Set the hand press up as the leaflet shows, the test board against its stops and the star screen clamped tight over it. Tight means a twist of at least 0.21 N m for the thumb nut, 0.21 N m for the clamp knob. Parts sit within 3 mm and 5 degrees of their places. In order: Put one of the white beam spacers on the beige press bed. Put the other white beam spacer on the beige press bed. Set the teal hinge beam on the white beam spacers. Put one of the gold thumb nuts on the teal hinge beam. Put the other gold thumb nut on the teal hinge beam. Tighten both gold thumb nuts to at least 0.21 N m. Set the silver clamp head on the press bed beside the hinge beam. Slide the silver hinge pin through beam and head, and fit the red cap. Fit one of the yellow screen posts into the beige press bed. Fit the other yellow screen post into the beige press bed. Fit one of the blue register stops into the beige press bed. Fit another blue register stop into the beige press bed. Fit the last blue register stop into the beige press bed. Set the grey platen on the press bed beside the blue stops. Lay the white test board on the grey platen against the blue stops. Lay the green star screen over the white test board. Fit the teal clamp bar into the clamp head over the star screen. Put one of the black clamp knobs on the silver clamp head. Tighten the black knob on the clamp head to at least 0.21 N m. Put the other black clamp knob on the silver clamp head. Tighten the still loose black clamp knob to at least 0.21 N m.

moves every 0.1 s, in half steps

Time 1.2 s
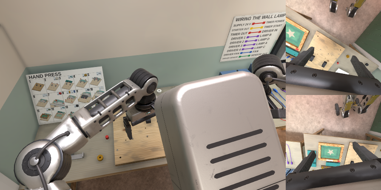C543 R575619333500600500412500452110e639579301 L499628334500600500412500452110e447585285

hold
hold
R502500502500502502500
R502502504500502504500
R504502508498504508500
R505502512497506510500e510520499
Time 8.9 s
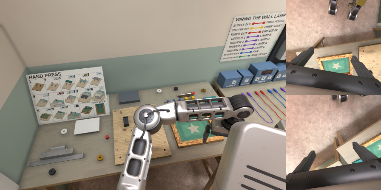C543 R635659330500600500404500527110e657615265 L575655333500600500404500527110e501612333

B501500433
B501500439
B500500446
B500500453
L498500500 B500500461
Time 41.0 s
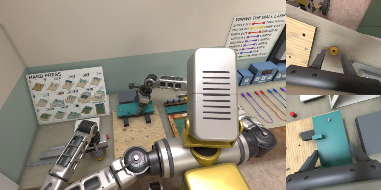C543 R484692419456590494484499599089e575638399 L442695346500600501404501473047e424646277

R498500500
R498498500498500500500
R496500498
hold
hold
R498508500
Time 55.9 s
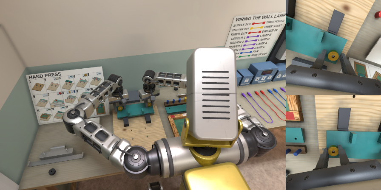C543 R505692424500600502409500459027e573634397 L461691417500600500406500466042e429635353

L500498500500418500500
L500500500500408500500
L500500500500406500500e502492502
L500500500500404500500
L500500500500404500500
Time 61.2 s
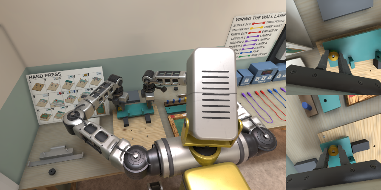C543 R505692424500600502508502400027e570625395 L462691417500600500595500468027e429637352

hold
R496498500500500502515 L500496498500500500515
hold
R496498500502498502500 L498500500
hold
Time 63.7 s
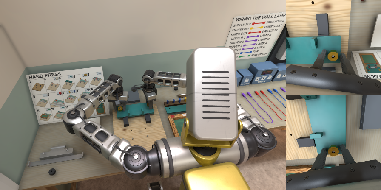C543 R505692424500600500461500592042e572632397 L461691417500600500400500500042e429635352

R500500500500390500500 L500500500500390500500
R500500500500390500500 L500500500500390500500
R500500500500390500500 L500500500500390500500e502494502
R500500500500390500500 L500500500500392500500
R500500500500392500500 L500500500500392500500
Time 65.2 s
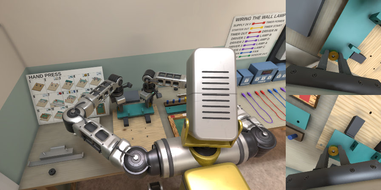C543 R505692424500600500436500423027e572635397 L462691417500600500545500411027e429633353

hold
R500500498500508500500 L500500500500508500500
R500500498500544500500 L500500500500544500500
R500500498500584500500 L500500500500582500500
R500500498500602500500 L498500500500600500500
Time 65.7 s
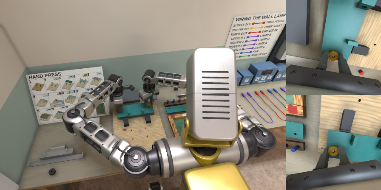C543 R505692424500600500410500456027e572635397 L462691417500600500505500400027e429634352

R500500498500604500500 L498500500500604500500e500498500
R500500500500606500500 L498500500500606500500
R500500500500606500500 L498500500500604500500
R498500500500606500500 L498500500500604500500
R498500500500604500500 L500500500500604500500
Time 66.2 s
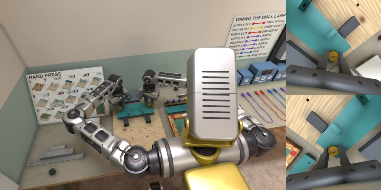C543 R505692424500600500414500551027e572634397 L462691417500600500420500441027e429635352

R498500500500604500500 L500500500500604502500e502496502
R498500500500606500500e496488498 L500500500500606502500
R498500500500606500500 L500500500500606500500
R498500498500604500500 L500500498500604500500
R498500500500604500500 L500500498500604500500
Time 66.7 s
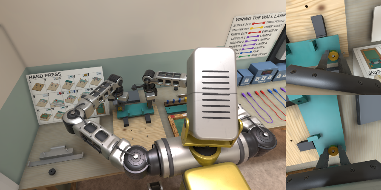C543 R506692424500600500495500600027e572632397 L461691417500600500406500534027e429635352

R498500500500606500500 L500500500500604500500
R498498500500606500500 L500498500500604500500e502496502
R498498500500604500500 L500498500500606500500
R498498500500604500500 L500498500500606502500
R498498500500606500500 L500498500500604500500
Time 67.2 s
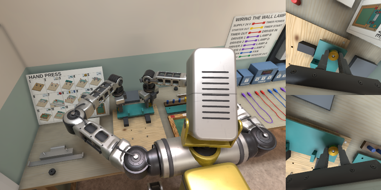C543 R505692424500600500581500559027e571631396 L461691417500600500476500597027e429636353

R498498500500606500500 L500498500500604500500e500500500
R498498500500606500500 L500498500500604500500
R498498500500604500500 L500498500500604500500
R498498502500604500500 L500498500500604500500e500500500
R498498502500606500500 L500498500500606500500
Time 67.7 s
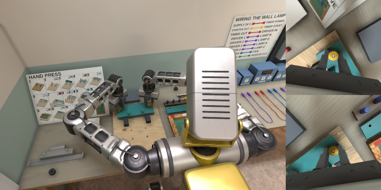C543 R505692423500600500594500465027e571629396 L461691417500600500568500574027e429637353

R498498502502606500500 L500498500500606500500
R500498502502606500500 L500498500500604500500e500500500
R500498502500604500500 L500498500500604500500
R500498500500604500500 L500498498500604500500
R500498500500598500500e494484494 L500498498500598500500e500498498
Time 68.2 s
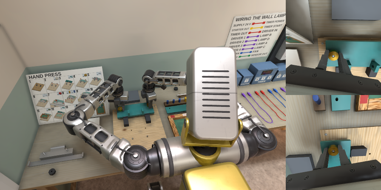C543 R505692424500600500523500403027e570627395 L462691417500600500599500485027e429638353

R500498500500562500500 L500498498500562500500
hold
R500498500500504500500
hold
hold
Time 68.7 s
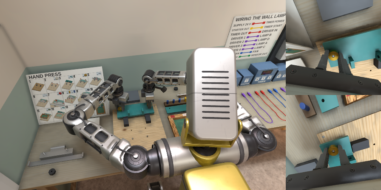C543 R505692424500600500505500400027e570625395 L462691417500600500595500467027e429637352

R500498500500500500515 L500498498500500500515
hold
hold
hold
R500500500500496500500 L500502502500496500500
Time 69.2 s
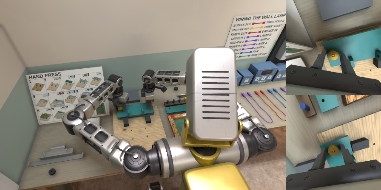C543 R504692424500600500505500400042e570625395 L462691417500600500595500468042e429637352

R500502500500484500500 L500502500500484500500
R500502500500466500500 L500502500500466500500
R500502500500434500500 L500502500500434500500
R500500500500406500500 L500500500500406500500e500498500
R500500500500394500500 L500500500500394500500
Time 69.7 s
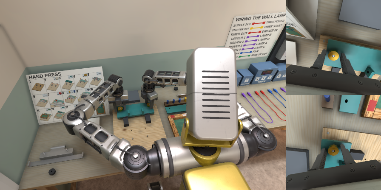C543 R505692424500600500558500419042e570626395 L462691417500600500597500524042e429637352

R502500500502392500500 L500500500500390500500e502494502
R500500500500390500500 L500500500500390500500
R500498500500390500500 L500498502500392500500
R498500500500390500500 L500500500500392500500
R500502500500390500500 L500500500500390500500e500496500
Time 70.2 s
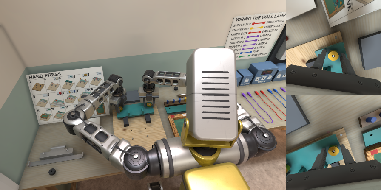C543 R505692424500600500600500509042e571629396 L461691417500600500529500596042e429637353

R500500500500390500500 L500500500500390500500
R500500500500392500500 L500500500500390500500
R500502500500392500500 L500500498500390500500e502494502
R500500500500390500500 L498500500500390500500
R500498500500390500500 L500498500500392500500
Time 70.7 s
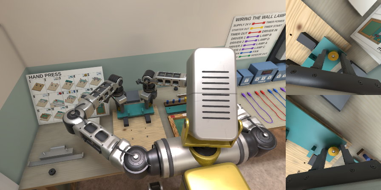C543 R505692424500600500544500590042e571631396 L461691417500600500433500574042e429636353

R500500500500390502500 L500500498500392500500
R500500500500390502500 L500500500500390500500e502494502
R500500502500392500500 L500500500500390500500
R498500500500392500500 L500500500500390500500
R498500500500390500500 L498502500500390500500
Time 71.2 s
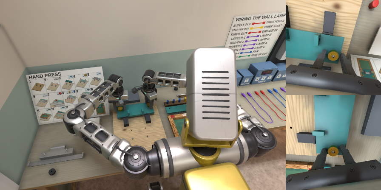C543 R505692424500600500446500584042e572633397 L462691417500600500402500480042e429635353

R500500500500390500500 L500500500500390500500e498494496
R500500500500390500500 L500500500500392500500
R500500500500390500500 L500500500500392500500
R500500500500392500500 L500502500500390500500e498496496
R500500500500392500500 L500500500500390500500
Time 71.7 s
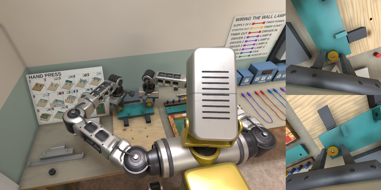C543 R505692424500600500400500497042e572634397 L462692417500600500466499406042e429635353

R502500500500390500500 L502498500500390500500
R502500500500390500500 L500500500500390500500
R500500500500398500500 L498500500502398500500e500494500
R498500500500436500500 L498500500502436500500
L500498500500478500500
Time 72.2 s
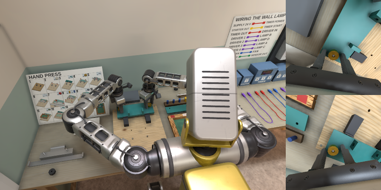C543 R504692424500600500433500426042e572635397 L462691417500600500544500410042e429634352

hold
R500500500500500500474 L502500500500500500474
hold
hold
hold
hold
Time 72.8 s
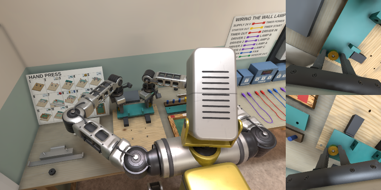C543 R504692424500600500433500426027e572635397 L462691417500600500544500410042e429634352

hold
hold
hold
R500500500500508500500 L500500500500508500500
R500500500500544500500 L500500500500544500500
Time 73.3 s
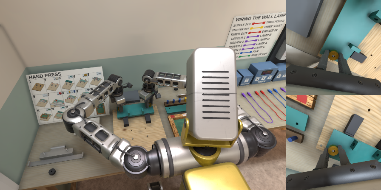C543 R504692424500600500428500430027e572635397 L462691417500600500538500408027e429634352

R500500500500582500500 L500500500500584500500
R500500500500600500500 L500500500500602500500
R500500498500604500500 L500500500500604500500e500500500
R500500498500606500500 L500500498500604500500
R498500498500606500500 L500500498500604500500
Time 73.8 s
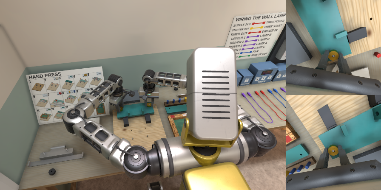C543 R505692425500600500402500518027e572635397 L462691417500600500448500415027e429635353

R498500498500604500500 L500500498500604500500e500500500
R498500498500604500500e498488498 L500500498500604500500
R498500498500604500500 L500500498500604500500
R498500498500604500500 L500500498500604500500
R496500498500606500500 L500500498500604500500
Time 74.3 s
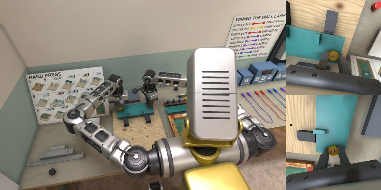C543 R506692424500600500460500592027e572633397 L462691417500600500400500496027e429636353

R496500498500606500500 L500500498500604500500e500498500
R496500498500604500500 L500500498500606500500
R496500498500604500500 L498498498500606500500
R496500500500604500500 L498498498500604500500
R496500500500604500500 L498498498500604500500e500496500
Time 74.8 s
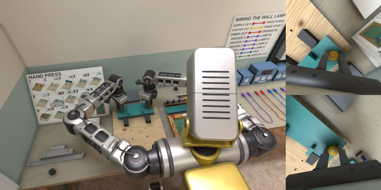C543 R506692424500600500554500584027e572631397 L461692417500600500441500581027e429636353

R498500500500606500500 L498498500500604500500
R498500500500606500500 L498500500500604500500
R498498500500604500500 L498498500500604500500
R498498500500604500500 L498498498500604500500e500498500
R498498500500604500500 L498498500500604500500
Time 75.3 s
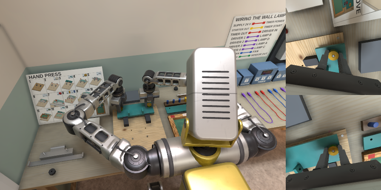C543 R505692423500600500600500501027e571629396 L461692417500600500535500594027e429636352

R498498500500606500500 L498500500500604500500
R498498502500606500500 L498500500500604500500
R498498502500604500500 L498500500500604500500e500498500
R498498502500604500500 L498500500500604500500
R500498502500606500500 L498500500500604500500
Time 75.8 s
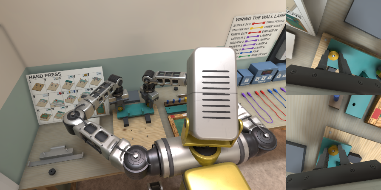C543 R505692423500600500556500417027e570627395 L462692417500600500597500524027e429637352

R500498500500606500500 L498500500500604500500
R500498500500598500500 L498498500500598500500e502496502
R500498500500560500500e494490496 L498498500500562500500
R500498500500522500500
hold
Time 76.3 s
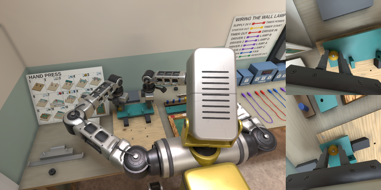C543 R504692424500600500502500400027e570625395 L462692417500600499595500467027e429637352

hold
hold
hold
R500496500
R500496498
hold
hold
R500496498500498500515 L498498500500500500515
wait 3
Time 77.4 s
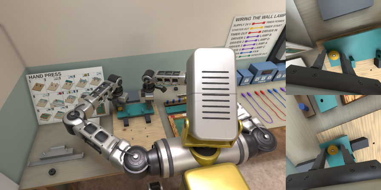C543 R504691424500600500503500400042e570625395 L461691417500600499595500467042e429637352

R500502500500492500500 L502502502500490500500
R500502500500478500500 L502502500500476500500
R500502500500450500500 L502502500500450500500
R500500500500418500500 L500502500500418500500
R500500500500398500500 L500500500500398500500
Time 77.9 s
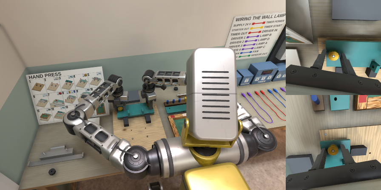C543 R504692423500600500539500408042e570626395 L462692417500600500600500505042e429637353

R500500500500392500500 L500500500500392500500e500498500
R500500500500392500500 L500500500500392500500
R500500500502390500500 L500500500500390500500
R500500500500390500500 L500500498500390502500e502494502
R500502500500390500500 L500500498500390502500
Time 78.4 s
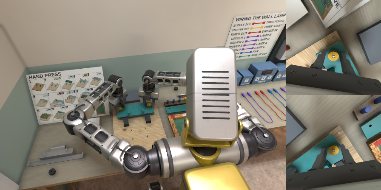C543 R505692423500600500599500486042e571629396 L461692417500600500548500588042e429637352

R500502500500390500500 L500500500500390500500
R500500500500392500500 L500500500500392498500e500496500
R500500502500392500500 L500500500500392500500
R500500502500390500500 L500500500500390500500
R500500500500390500500 L500500500500390500500
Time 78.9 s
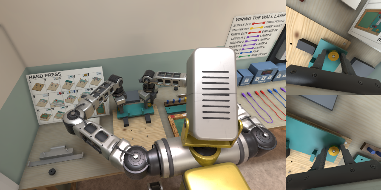C543 R505692424500600500563500577042e571631396 L461692417500600500449500586042e429636352

R500500500500390500500 L498500500500390500500e502494502
R500500500500392500500 L500500500500390500500
R500500500500392500500 L502498500500390500500
R500500500500390500500 L502498500500392500500
R500500500500390500500 L500500500500392500500e500496500
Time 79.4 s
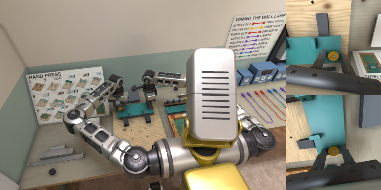C543 R505692424500600500466500594042e572633397 L462692417499600500400499501042e429636353

R500500500500390500500 L500500500500390498500
R498500498500390500500 L500500498500390498500
R500500498500390500500 L500500498500390500500e500492498
R500500500500392500500 L500500500500390500500
R502500500500392500500 L500498502500392500500
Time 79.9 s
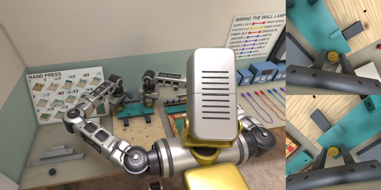C543 R505692424500600500402500520042e572634397 L462692417500600500448500415042e429635353

R500500500500390500500 L500500500500392500500
R500500500500390500500 L500502500500390500500
R500500500500390498500 L500502500500390500500e500496500
R500500500500416498500 L498500500500416500500
R498500500500460500500 L500498500500460500500
